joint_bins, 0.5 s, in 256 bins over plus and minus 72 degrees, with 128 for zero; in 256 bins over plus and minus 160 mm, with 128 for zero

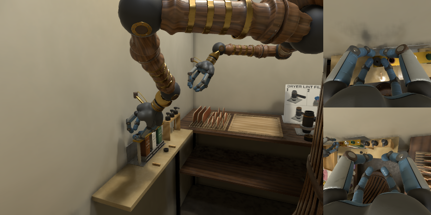R joints 94 79 -92 128 -93 57 -11, 589 -373 300, 46 42 -79, -58 -53 -62, 42, tips 0 -31 178, 31 0 179, 0 31 179, -31 0 179. L joints 35 100 -127 120 -152 58 66, 722 127 169, 66 -7 -74, 47 -74 48, 29, tips 0 23 175, 20 0 174, 4 -26 176, -25 4 176. Torso joints 454. Base. Camera 201 961 552, 40 -88 -27, -91 -41 -4

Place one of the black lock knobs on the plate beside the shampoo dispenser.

128 128 128 128 128 128 128 56 128 128 128 128 128 128 128 128 128 128 128 128 128 127 128 127 127 128 127 18 128 130 129 130 128 129 129 126 129 126 129 129 128 128 128 128
